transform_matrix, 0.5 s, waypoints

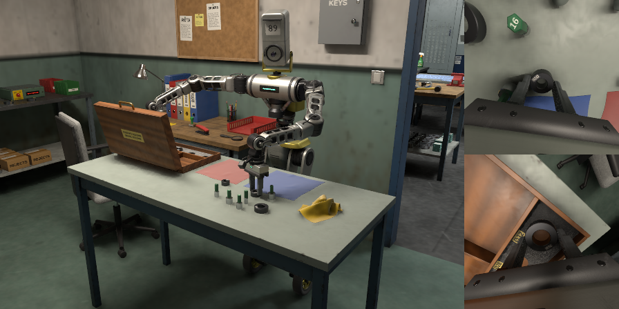R 349 -641 37, 0 0 -100, -64 -77 0, 59. L 565 246 24, 0 0 -100, -33 -95 0, 43. Base. Camera 1841 1161 680, -74 -60 -30, -63 78 -1
right matrix: 0.772 -0.636 -0.004 0.349 -0.636 -0.772 0.000 -0.641 -0.003 0.003 -1.000 0.037; gripper: 0.059
left matrix: 0.945 -0.326 0.004 0.565 -0.326 -0.945 0.002 0.246 0.003 -0.003 -1.000 0.024; gripper: 0.043
base: 0.000 0.000 0.000

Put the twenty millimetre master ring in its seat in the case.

right matrix: 0.775 -0.632 -0.004 0.349 -0.632 -0.775 -0.001 -0.641 -0.003 0.003 -1.000 0.031; gripper: 0.049
left matrix: 0.943 -0.333 -0.001 0.565 -0.333 -0.943 0.002 0.247 -0.001 -0.001 -1.000 0.025; gripper: 0.033
